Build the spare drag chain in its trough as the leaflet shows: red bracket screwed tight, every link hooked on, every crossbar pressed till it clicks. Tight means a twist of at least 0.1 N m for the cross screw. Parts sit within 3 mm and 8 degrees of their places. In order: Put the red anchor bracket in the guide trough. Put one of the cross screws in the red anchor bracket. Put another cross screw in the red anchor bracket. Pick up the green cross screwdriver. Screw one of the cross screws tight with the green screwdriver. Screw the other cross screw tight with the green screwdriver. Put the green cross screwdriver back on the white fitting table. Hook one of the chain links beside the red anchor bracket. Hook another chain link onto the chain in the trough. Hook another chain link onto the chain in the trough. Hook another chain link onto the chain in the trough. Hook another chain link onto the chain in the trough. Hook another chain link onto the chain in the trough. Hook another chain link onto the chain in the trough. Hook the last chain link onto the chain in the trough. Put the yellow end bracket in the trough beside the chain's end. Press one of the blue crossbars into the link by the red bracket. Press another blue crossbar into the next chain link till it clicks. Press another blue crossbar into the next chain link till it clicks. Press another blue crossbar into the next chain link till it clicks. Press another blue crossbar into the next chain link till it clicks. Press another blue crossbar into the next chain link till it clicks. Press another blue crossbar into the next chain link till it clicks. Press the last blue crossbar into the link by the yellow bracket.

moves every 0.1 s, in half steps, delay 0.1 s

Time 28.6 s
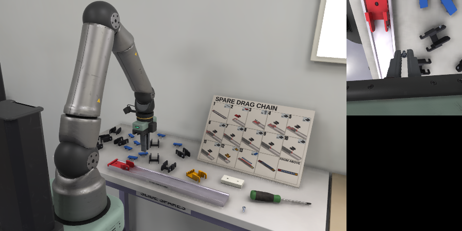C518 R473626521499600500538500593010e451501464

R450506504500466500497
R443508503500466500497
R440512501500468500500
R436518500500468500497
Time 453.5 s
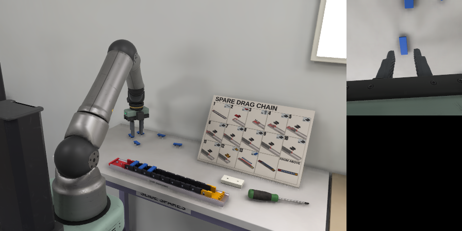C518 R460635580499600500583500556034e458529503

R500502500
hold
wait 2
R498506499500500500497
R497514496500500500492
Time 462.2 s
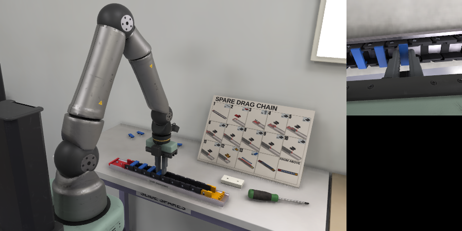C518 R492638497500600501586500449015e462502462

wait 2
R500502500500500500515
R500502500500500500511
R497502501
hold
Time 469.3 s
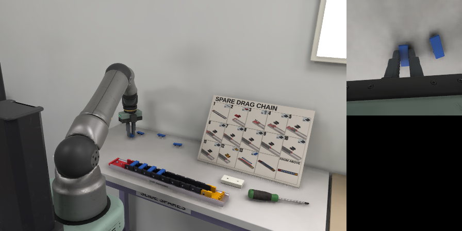C518 R450643601500600501585500553015e451550518

R518460460
R529460441499506502500
R537468427499512502500
R540476417500520500500
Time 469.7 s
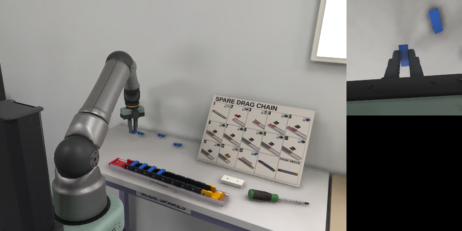C518 R456636589499600501587500549015e455535508

R539480414500524500500
R539486414498528499500
R541488415497530501500
R539492414499532502500
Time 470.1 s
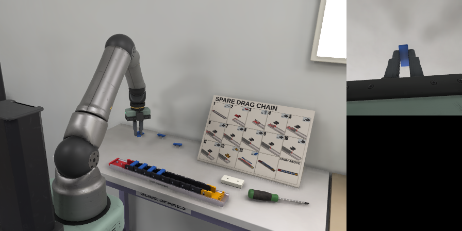C518 R464632570499600501595500530015e458522496

R540494412500534500500
R540494412498534499500
R539494414498534499500
R539498419500536500500
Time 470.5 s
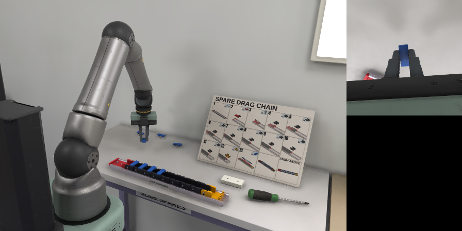C518 R473631550500600501600500504015e458512484

R539500419499536502500
R540500417497534501500
R539500414498534499500
R540498412500534500500
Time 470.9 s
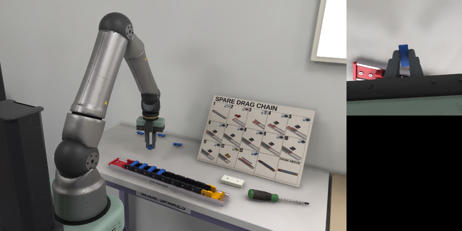C518 R483631529500600501596500473015e459507474

R546496411500532500500
R546500411500528500500
R543506412500524500500
R543510412498520499500
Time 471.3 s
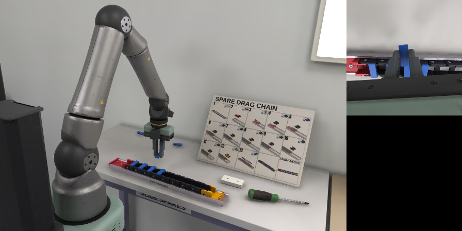C518 R491631512500600501590501456015e459502464

R544510414497516501500
R538512425500510500500
R531514437
R518514460
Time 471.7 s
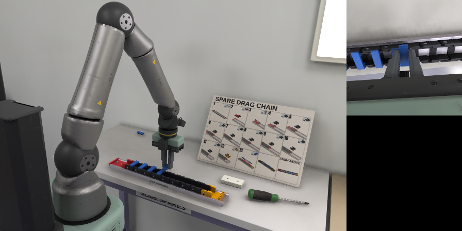C518 R500634495500600501586501449015e462501458

R508510482
R504506493
R503504495
R502504497
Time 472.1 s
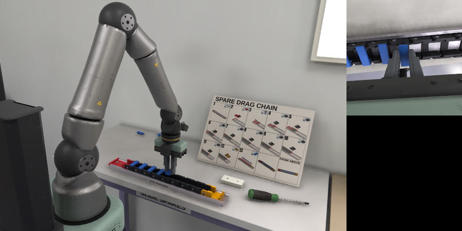C518 R501636492500600501586500449015e464502458

R501502498
hold
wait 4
R501502503
R501504503
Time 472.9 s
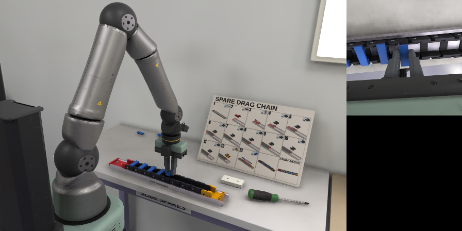C518 R501636492500600501586500449015e464502459

R500504500
R500504500
R500506500
R500506500
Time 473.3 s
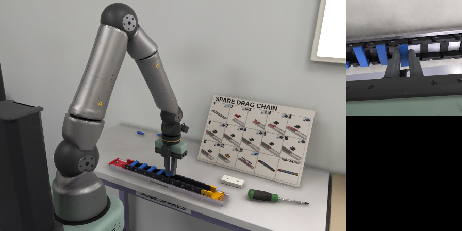C518 R501637492500600501586500449015e465502459

R500506500
R500506500
R500506500
R498506499
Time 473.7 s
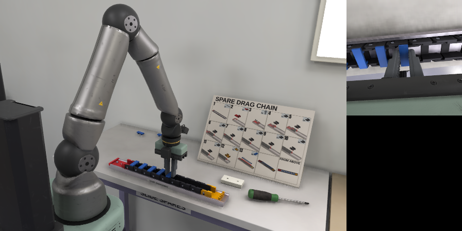C518 R501638492500600501586500449015e466503460

R498506499
R499508502
R499510502
hold
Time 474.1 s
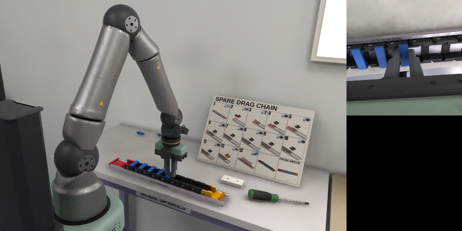C518 R501638492500600501586500449015e466503460

R499512502
R499514502
hold
R499516502
hold
R500518500
hold
R500520500
hold
R500522500
R498524499
R502500501
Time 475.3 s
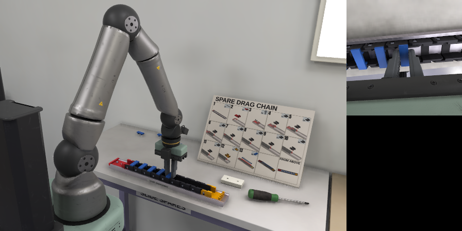C518 R501639492501600502586500449016e466503460

R500500500
hold
hold
hold
hold
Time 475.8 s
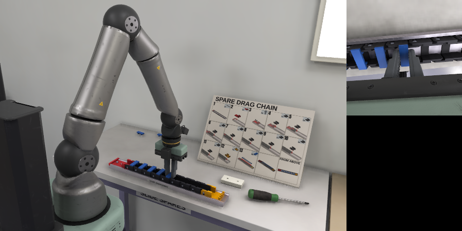C518 R501638492500600501586500449015e466503460

R500502500499500502514
R500502500499500502511
R500500500
hold
hold
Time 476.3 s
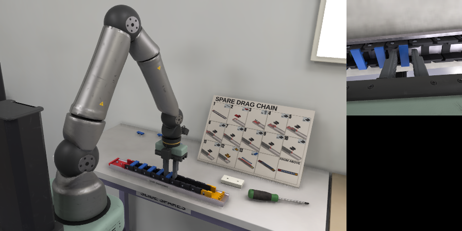C518 R501639492500600501586501449026e466503460

hold
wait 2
R498492503
R500480509
R503468527
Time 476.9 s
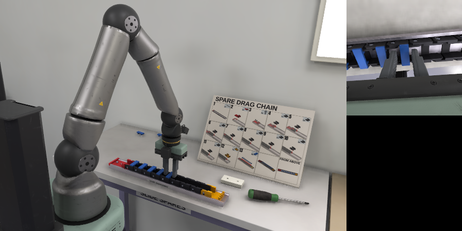C518 R501636493500600501586501449026e465502459

R507464548
R509470569500508500500
R507478585500518500500
R506486584500526500500
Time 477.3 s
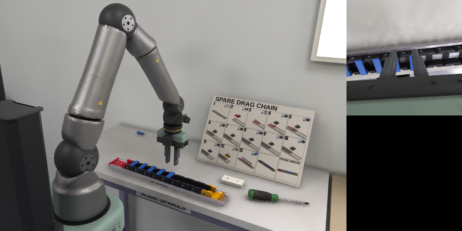C518 R503630507500600501582501443026e463503463

R504492574500530500500
R507496566500532500500
R507500561500534500505
R504500558501534498500
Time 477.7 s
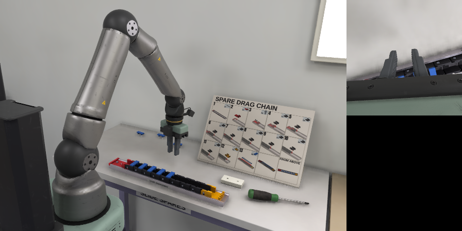C518 R504628522500600500566500425028e464507472

R504500555501534498500
R505502553500534500500
R506504551500532500500
R505502549500532500500
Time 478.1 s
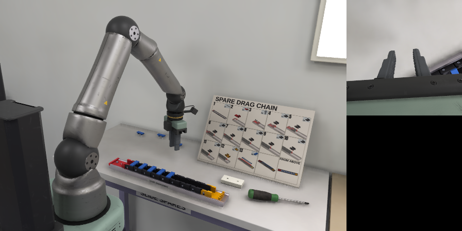C518 R505629536500600500542500409031e463511480

R506498551502534501500
R506498551503534499500
R504498550501532498505
R504500555500532500500
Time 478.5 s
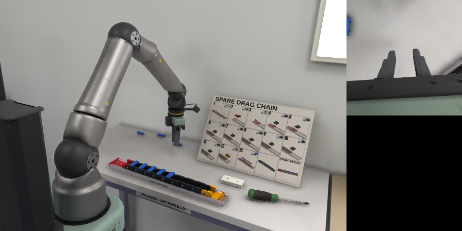C518 R506628546501600500520500402037e462516487

R505504560500534500500
R506506563500534500500
R505506565500532500500
R506508570500532500500
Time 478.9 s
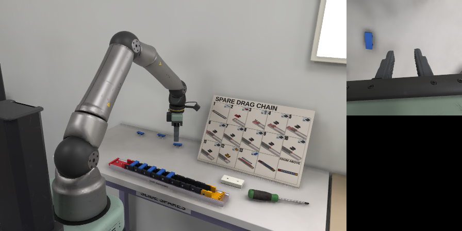C518 R507629561500600500491500400036e462524497

R505512576501530498503
R507516573501522498500
R506518563502512501495
R503516539
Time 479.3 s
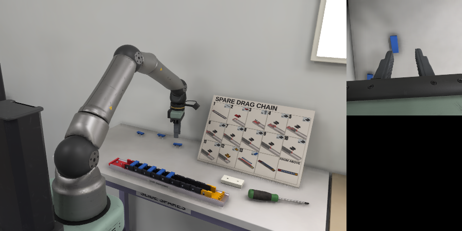C518 R508632575500600500477500403039e463536507

R502512517
R501508507501500498500
R502506505
R503504504
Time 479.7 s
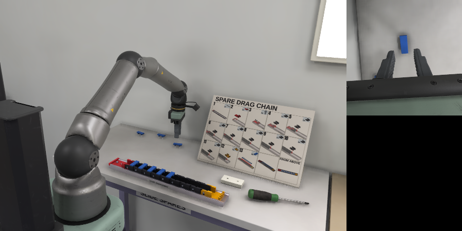C518 R508634578501600500477500403034e464539509

hold
R500502500
hold
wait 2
R501508498500500500497
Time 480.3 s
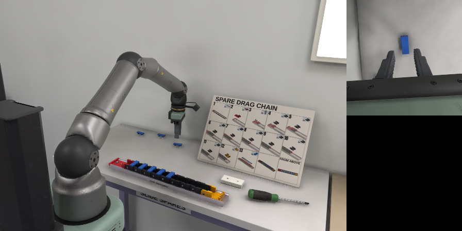C518 R509635578501600500477500403034e464540509

R502516497500500500490
R502524497500500500495
R501530498
R500534500
